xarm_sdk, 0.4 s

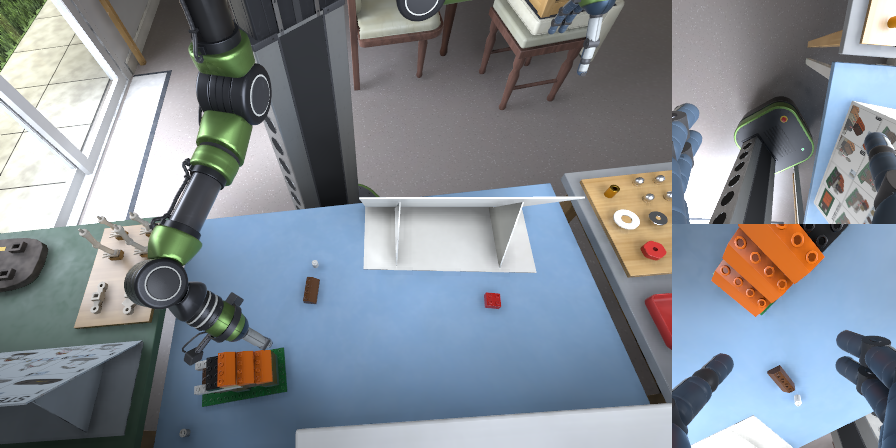R 339 -462 163, -6 9 -99, -93 -36 3, 82, tips 0 -50 145, 12 49 147, -12 49 147. L 328 441 329, 0 0 -100, 82 -58 0, 126, tips 0 75 145, 12 -74 147, -12 -74 147. Base. Camera 634 -374 863, -46 24 -86, 60 79 -10
right.set_servo_cartesian([338.6, -461.6, 163.4, 178.6, 6.3, -69.3])
right.set_gripper_position(553)
right.move_thumb(0.0, -49.8, 145.2)
right.move_index(11.5, 49.2, 146.5)
right.move_middle(-11.5, 49.4, 146.9)
left.set_servo_cartesian([328.1, 441.0, 328.8, 180.0, 0.1, 54.8])
left.set_gripper_position(850)
left.move_thumb(0.0, 75.2, 145.4)
left.move_index(11.5, -74.1, 146.5)
left.move_middle(-11.5, -74.1, 146.5)
base.move(0.0, 0.0, 0.0)

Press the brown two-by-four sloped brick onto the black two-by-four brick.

right.set_servo_cartesian([329.2, -431.7, 152.8, 178.9, 5.2, -48.8])
right.set_gripper_position(551)
right.move_thumb(0.0, -49.9, 145.2)
right.move_index(11.5, 48.8, 146.5)
right.move_middle(-11.5, 49.3, 146.8)
left.set_servo_cartesian([328.2, 440.9, 328.8, 179.9, 0.1, 54.8])
